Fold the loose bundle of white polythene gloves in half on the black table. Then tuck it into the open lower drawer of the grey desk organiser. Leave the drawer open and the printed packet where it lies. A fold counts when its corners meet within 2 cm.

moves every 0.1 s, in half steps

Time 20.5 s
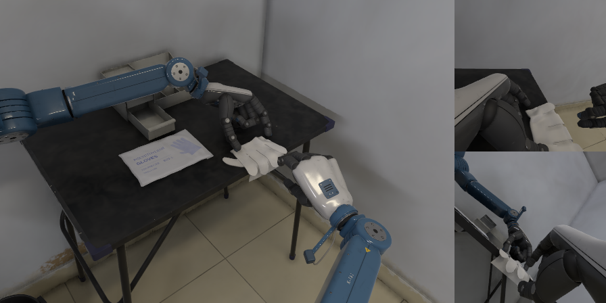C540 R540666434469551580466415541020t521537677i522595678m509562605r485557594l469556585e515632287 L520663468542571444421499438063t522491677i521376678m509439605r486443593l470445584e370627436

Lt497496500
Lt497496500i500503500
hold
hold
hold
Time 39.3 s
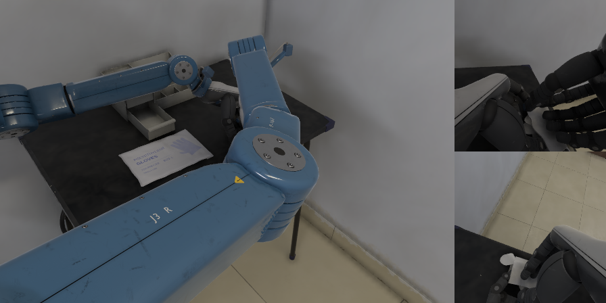C540 R527656461492582556547553430023t515522677i528558673m506574676r483576672l461577655e511581337 L519664467537577447422494438044t523479676i530389678m509438605r486443594l469444585e371625438

Ri500505502m500506502r500507501l500505500
Ri500505502l500505500
Ri501505502l500506500
Ri501505502l500507500
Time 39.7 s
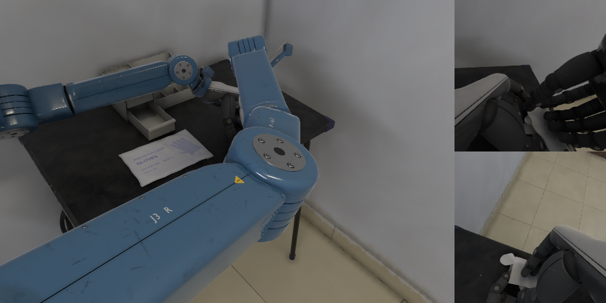C540 R527656461492582556547553430028t515522677i528564675m506579678r483582673l461584655e511581337 L519664467537577447422494438044t523479676i530389678m509438605r486443594l469444585e371625438

Rt500501500i501505502
Ri500505501
Ri500505501
Ri500505501
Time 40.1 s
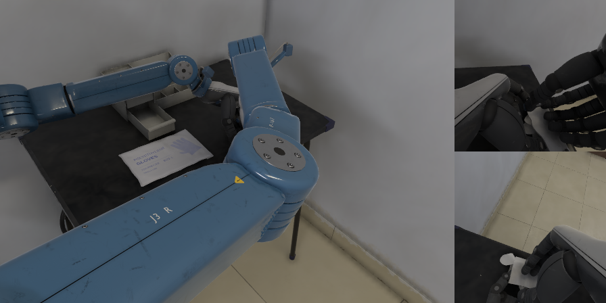C540 R527656461492582556547553430031t515523677i529570677m506579678r483582673l461588655e511581337 L519664467537577447422494438044t523479676i530389678m509438605r486443594l469444585e371625438

Rt500501499i500505501
Ri500505501
R500494497i500505501
R500488497t500501500i501505501
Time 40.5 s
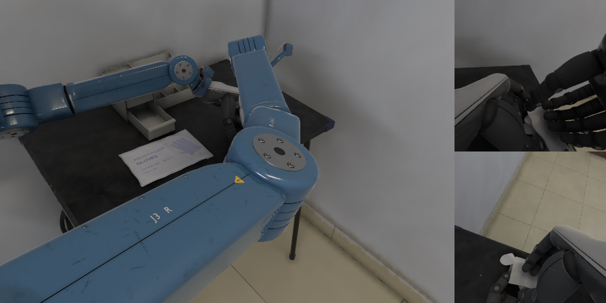C540 R527656461492582556547553430033t515524676i529577678m506579678r483582673l461588655e511581337 L519664467537577447422494438044t523479676i530389678m509438605r486443594l469444585e371625438

R495482491501500498500i501505501e507482498
R486486476505500494500i501505500e529484479
R485496470506500492500i500506500
R492508478i500506500
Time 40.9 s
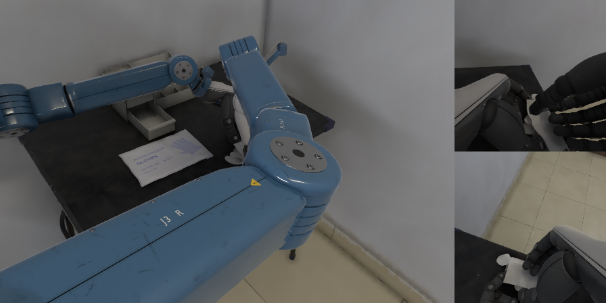C540 R525654458496581559549553431036t515524676i530584679m506579678r483582673l461588655e517579333 L519664467537577447422494438044t523479676i530389678m509438605r486443594l469444585e371624438

R496514492i500502499
R498514499
R497508500500502500500
R497502500500508500500
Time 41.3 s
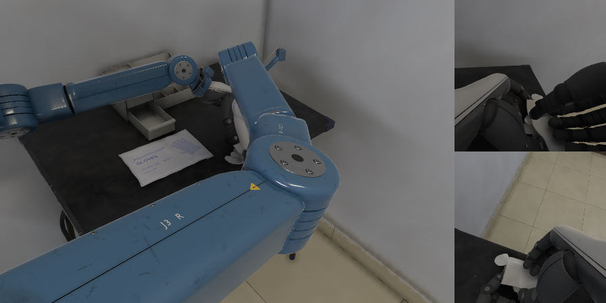C540 R524657458496581559549553431036t515524676i530584678m506579678r483582673l461588655e517581332 L519664467537576447422494438044t523479676i530389678m509438605r486443594l469444585e371624438

R494498501500514500500
R494498501500516500500
R496498502500516500500
R496496502500514500500
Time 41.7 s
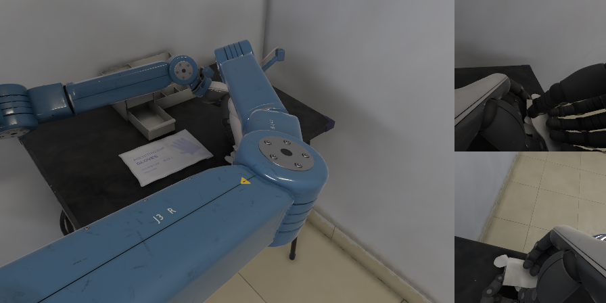C540 R524657459502581559540553426036t515524676i530584678m506579678r483582673l461588655e514581335 L519664467537577447422494438044t523479676i530389678m509438605r486443594l469444585e371624438

hold
R498496499500504500500
hold
R500498497
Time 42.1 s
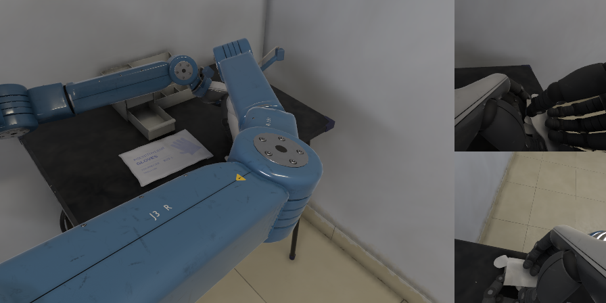C540 R524657459504581559538553424036t515524676i530584678m506579678r483582673l461588655e512581336 L519664467537577447422494438044t523479676i530389678m509438605r486443594l469444585e371624438

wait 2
R500500497 L498502496
R500502497
R500504497 L498498496
R500504497 L498494499
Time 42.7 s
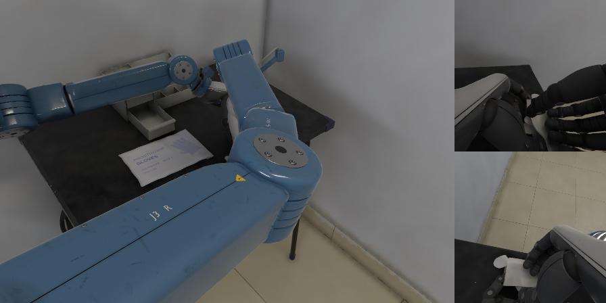C540 R524658459504581559538553424036t515524676i530584678m506579678r483582673l461588655e512581336 L519664467537577447422494438044t523479676i530389678m509438605r486443594l469444585e370624438

L493492505
L489492514
L483490522
L479490527
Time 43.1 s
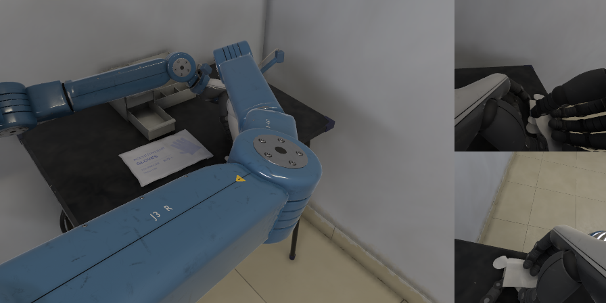C540 R524658459504581559538553424036t515524676i530584678m506579678r483582673l461588655e512581336 L517663470536577447422494438044t523479676i530389678m509438605r486443594l469444585e369623439

L476488530
L478488531
L483488525
L504500488
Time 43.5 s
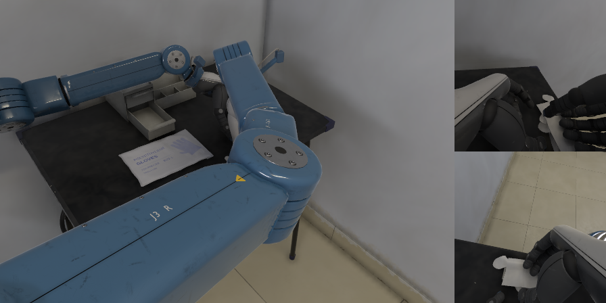C540 R524658459504581559538553424036t515524676i530584678m506579678r483582673l461588655e512581336 L513661475536577447422494438044t523479676i530389678m509438605r486443594l469444585e368622440

hold
hold
hold
hold
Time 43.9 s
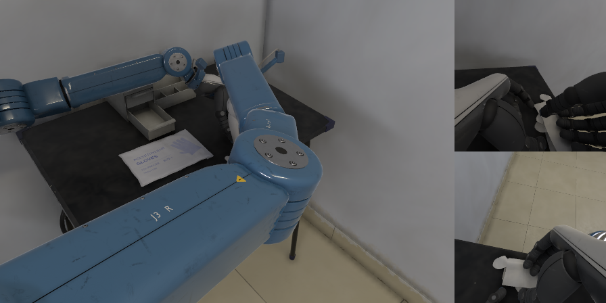C540 R524658459504581559538553424036t515524676i530584678m506579678r483582673l461588655e512581336 L515662473536577447422494438044t522479676i530389678m509438605r486443594l469444585e368622439

R500482497
R502468494502500501500 L500496497
R517460478511496506500
R533470458521494512500e578502427
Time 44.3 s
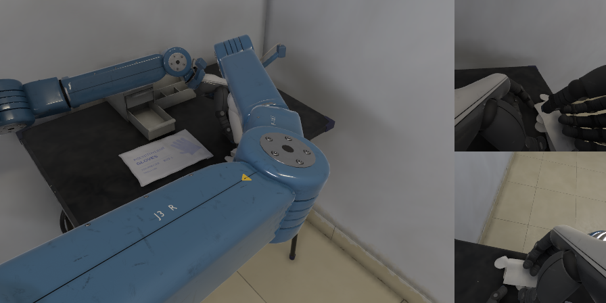C540 R524654458502580561538555426036t515524676i530584678m506579678r483582673l461588655e516580333 L514662474536577447422494438044t522479676i530389678m509438605r486443594l469444585e368622439

R549484442529492518500 L501490496
R552494437534490522500 L503480492
R554500435535488523500 L504472488
R552502437535486523500 L506470482
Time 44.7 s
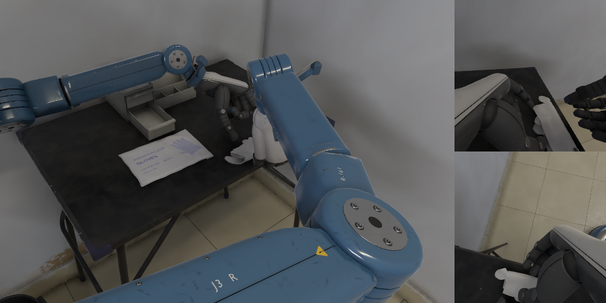C540 R534651448489564576534574442036t515524676i530584678m506579678r483582673l461588655e535585309 L515659473536577447422494438044t522479676i530389678m509438605r486443594l469444585e368622440

R552502437535486523500 L512478471501500498500
R554502438535488523500 L518486464
R551502441535490520500 L522494456
R545502449532490518500 L521496460
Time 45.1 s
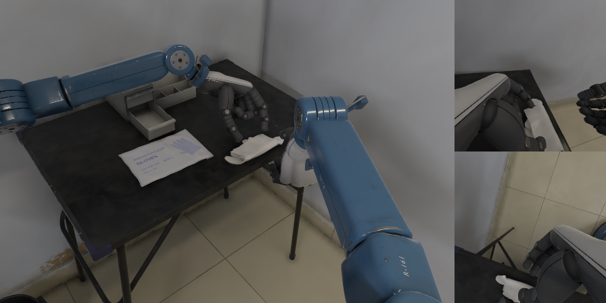C540 R543651437475543587525590463036t515524676i530584678m506579678r483582673l461588655e543594284 L518656466537577448422495437044t522479676i530389678m509438605r486443594l469444585e369623439

R532502459524492514500 L520498462501498498500
R524500470517494511500 L516498467
R511498483 L511498473
R506498492 L506498482
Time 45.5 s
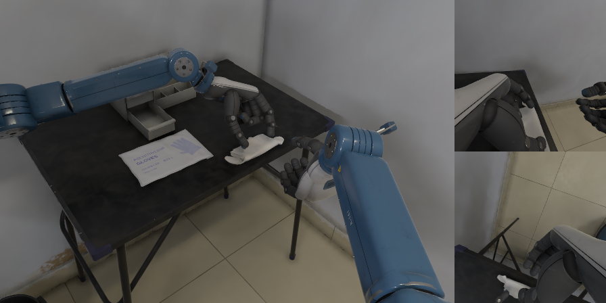C540 R549650431469529590519595476036t515524676i530584678m506579678r483582673l461588655e544599273 L522656460538577448423496437044t522479676i530389678m509438605r486443594l469444585e370625438

hold
L501498496
hold
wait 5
R497498500
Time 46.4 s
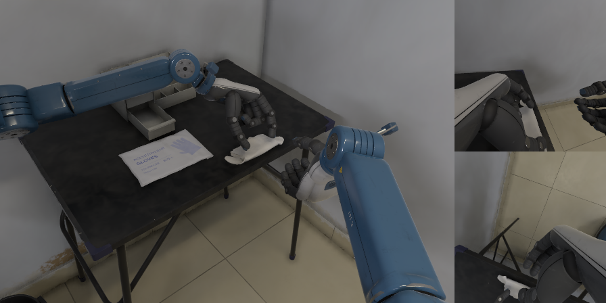C540 R549650431469529590519595476036t515524676i530584678m506579678r483582673l461588655e544599273 L523656459538577448423495437044t522479676i530389678m509438605r486443594l469444585e371625437

hold
L498498499
hold
hold
L500506497500498500500
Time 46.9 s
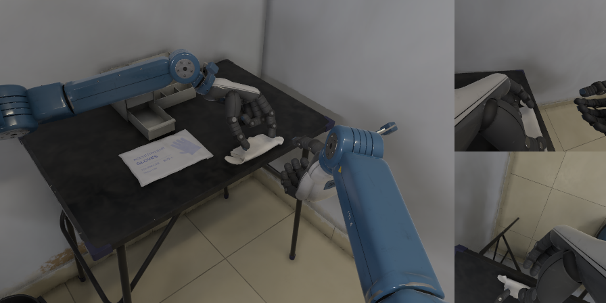C540 R548651432469529590519595476036t515524676i530584678m506579678r483582673l461588655e544599273 L523657459538577448423495437044t522479676i530389678m509438605r486443594l469444585e371625437

L500516497
L499522494499496502500
L499520494499496502500
L501512496
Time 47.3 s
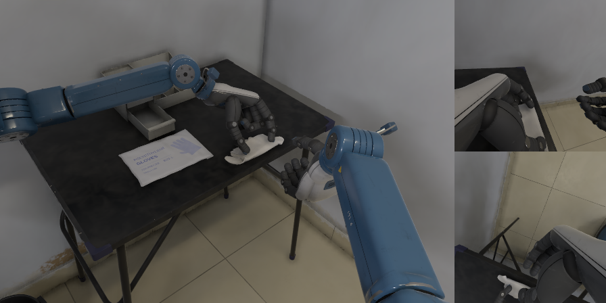C540 R549651432469529590519595476036t515524676i530584678m506579678r483582673l461588655e544599273 L523661459538577448424494435044t522479676i530389678m509438605r486443594l469444585e370626436

L501506498
L501500498500504500500
L503500500500510500500
L504498501500516500500
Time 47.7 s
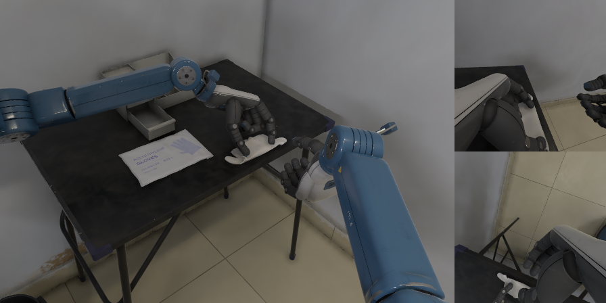C540 R548650432469529590519595476036t515524676i530584678m506579678r483582673l461588655e544599273 L523662459537577447422494437044t522479676i530389678m509438605r486443594l469444585e372626436

L503498502500518500500
L503496502500518500500
L503494502501518498500
L503496500503514500500
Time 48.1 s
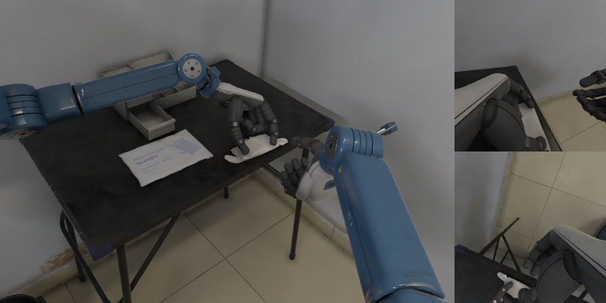C540 R549651432469529590519595476036t515524676i530584678m506579678r483582673l461588655e544599273 L523662459530577443415494448044t522479676i530389678m509438605r486443594l469444585e377624437

L503496500500510500500
L501496498500506500500
hold
hold
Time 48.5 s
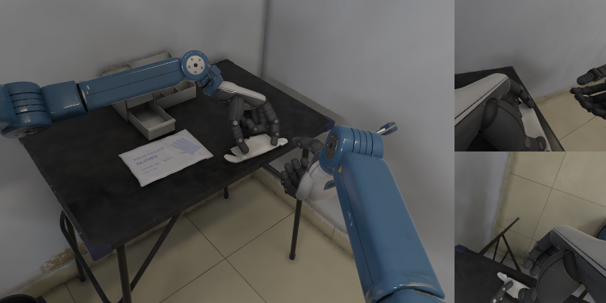C540 R549651432469529590519595476036t515524676i530584678m506579678r483582673l461588655e544599273 L524662460527577442412494452044t522479676i530389678m509438605r486443594l469444585e379623438

L499498502500504500500
L499498504500508500500
L499498507500512500500
L499496507502514501500
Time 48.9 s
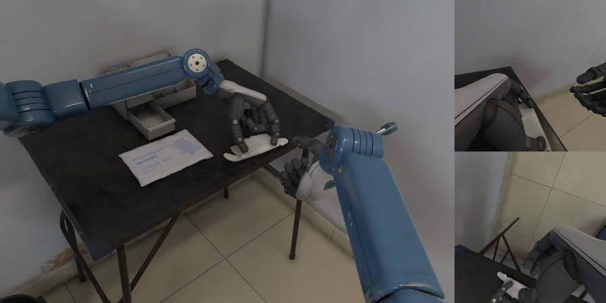C540 R549651431469529590519595476036t515524676i530584678m506579678r483582673l461588655e544599273 L524662460524577440410494457044t523479676i530389678m509438605r486443594l469444585e381622438

L499498507502514501500
L499496507500514500500
L501496506500510500500
L500496503500508500500
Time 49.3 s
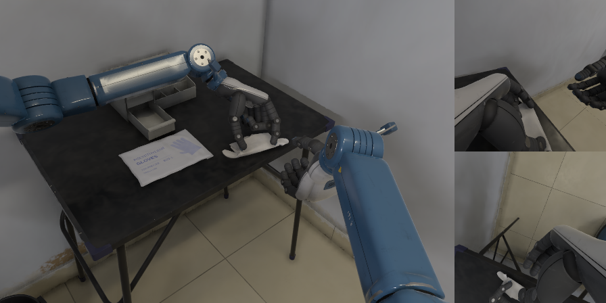C540 R549651432469529590519595476036t515524676i530584678m506579678r483582673l461588655e544599273 L523662462518577438406494465044t522479676i530389678m509438605r486443594l469444585e386619438

hold
hold
hold
hold
L498502499
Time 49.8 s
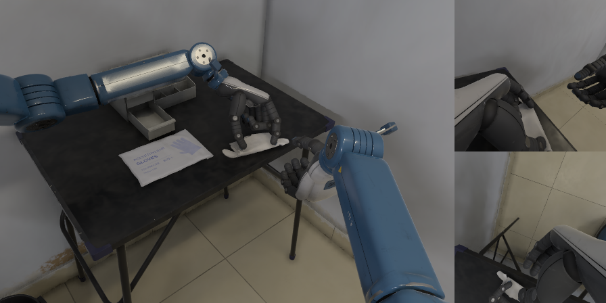C540 R548650432469529590519595476036t515524676i530584678m506579678r483582673l461588655e544599273 L523662463517577438406494467044t522479676i530389678m509438605r486443594l469444585e388619439

L498506499
L498508499
L500504497
hold
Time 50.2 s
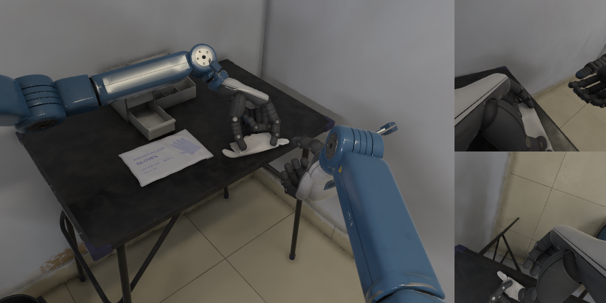C540 R548650431469529590519595476036t515524676i530584678m506579678r483582673l461588655e544599273 L523663463517577438406494467044t524479676i530389678m509438605r486443594l469444585e388619438

hold
L498502496
L500488497
L498474496
L500462497507506495500
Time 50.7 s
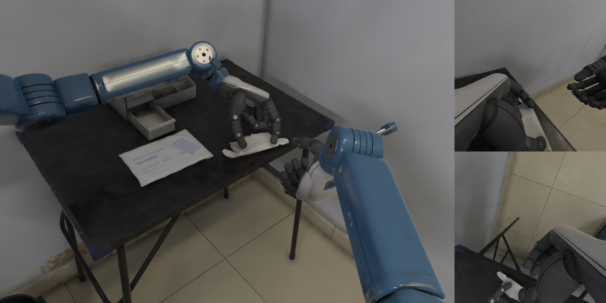C540 R549651432469529590519595476036t515524676i530584678m506579678r483582673l461588655e544599273 L523661463517577438406494467043t523478676i530389678m509438605r486443594l469444585e388619439

L498464496515516491500
L500470497521526489500
L500504497495494503500
hold
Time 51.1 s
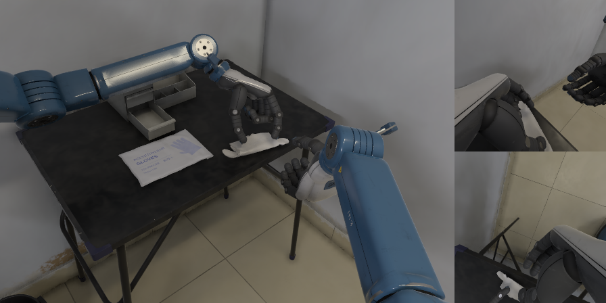C540 R549650431469529590519595476036t515524676i530584678m506579678r483582673l461588655e544599273 L523658463516579440405496470043t523478676i530389678m509438605r486443594l469444585e388617440

hold
hold
L498498496
L498498496503502500500
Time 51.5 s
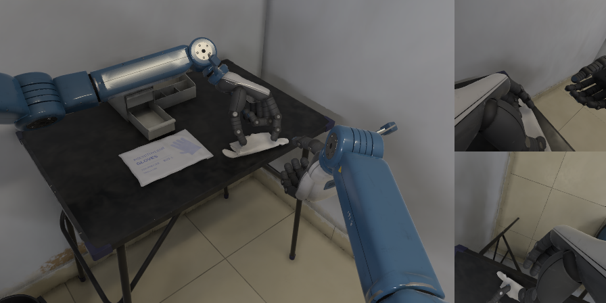C540 R548650432469529590519595476036t515524676i530584678m506579678r483582673l461588655e544599273 L523659463516578439405496469043t523478676i530389678m509438605r486443594l469444585e387618439

L500496497505506497500
L500494497511512493500
L500490497516518492500
L500488497520524490500
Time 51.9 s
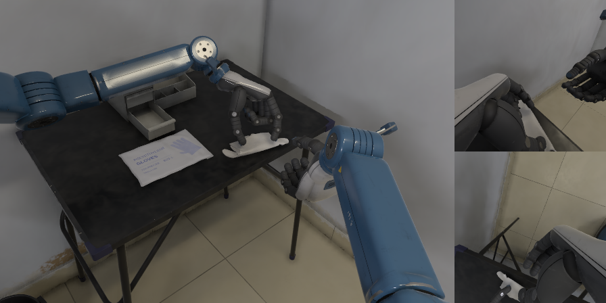C540 R549651432469529590519595476036t515524676i530584678m506579678r483582673l461588655e544599273 L523658463514582445402502478043t523478676i530389678m509438605r486443594l469444585e388618439

L500486497521526489500
L498488496523528487500
L498488496524528489500
L498488496524528489500
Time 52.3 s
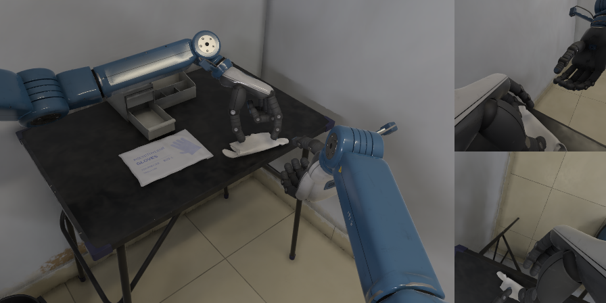C540 R549650432469529590519595476036t515524676i530584678m506579678r483582673l461588655e544599273 L523657463512589457401513499043t523478676i530389678m509438605r486443594l469444585e390616440

L498488496524528489500
L498490496524530489500
L498488496523530487500
L498488496523528487500
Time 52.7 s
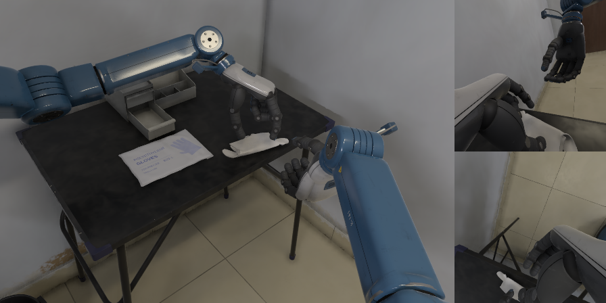C540 R549651432469529590519595476036t515524676i530584678m506579678r483582673l461588655e544599273 L523655464512595470404519522043t523478676i530389678m509438605r486443594l469444585e391614441

L497488495524528489500
L497488495524528489500
L498488496523528490500
L495490496521528489500
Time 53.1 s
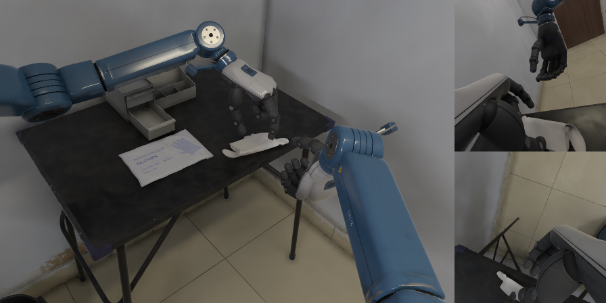C540 R549650431469529590519595476036t515524676i530584678m506579678r483582673l461588655e544599273 L523654464515598484413521544043t523478676i530389678m509438605r486443594l469444585e392613441

L495492496523528487500
L495492496524528489500
L497490498524528489500
L497490498523530490500
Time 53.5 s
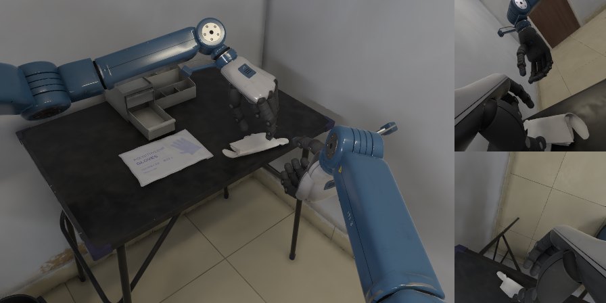C540 R549650431469529590519595476036t515524676i530584678m506579678r483582673l461588655e544599273 L522653464522597498425519564043t523478676i530389678m509438605r486443594l469444585e391612442

L495492496523530490500
L495490496523528487500
L494492498523528487500e501490506
L494492498524528489500
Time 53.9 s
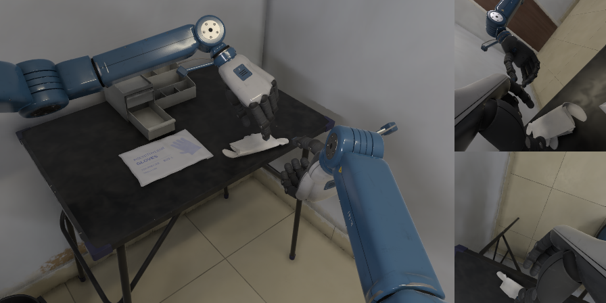C540 R549650432469529590519595476036t515524676i530584678m506579678r483582673l461588655e544599273 L522651465531595508442512580043t523478676i530389678m509438605r486443594l469444585e390612443

L495492496524528489500
L495492496521528489500
L496496499520526490500
L496498499516522492500
